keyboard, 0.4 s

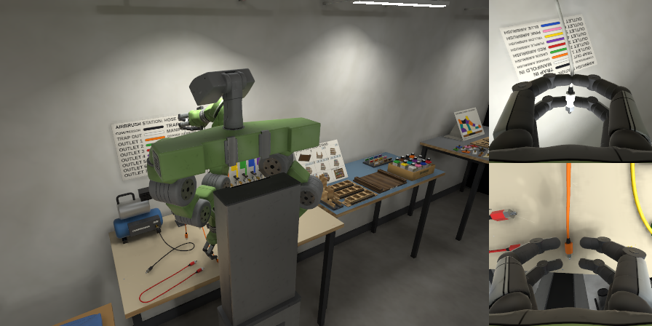R -154 944 1115, -1 100 2, 82 0 57, 25, tips 19 -21 131, 18 21 130, -18 20 131, -18 -20 130. L -278 340 1271, -71 38 59, -70 -34 -63, 0, tips 19 8 131, 18 -6 131, -18 -11 129, -18 11 129. Base. Camera 982, -1 39 92, 100 3 0

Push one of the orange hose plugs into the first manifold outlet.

R> d1 r4 s1 x1
